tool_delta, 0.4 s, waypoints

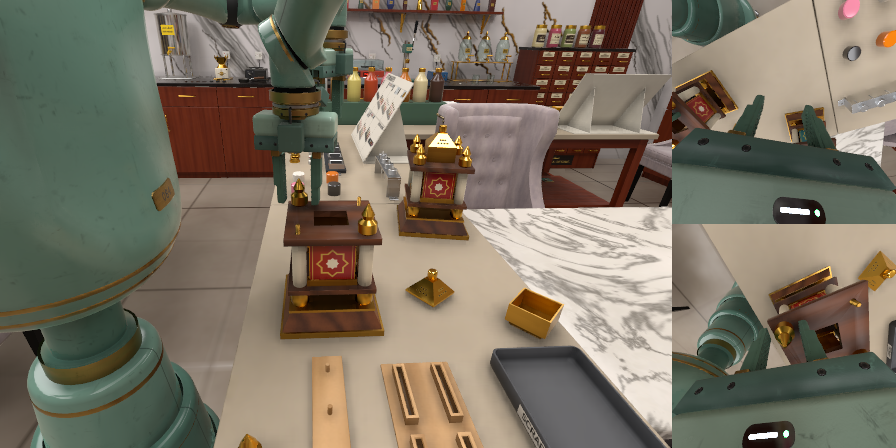R -53 212 525, 0 100 0, 99 0 -12, 40. L -13 136 770, 0 100 0, 52 0 86, 54. Base. Camera 386, 1 44 90, 100 -2 0

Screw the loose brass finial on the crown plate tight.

R501501500500500501497 L500500500 B500500500
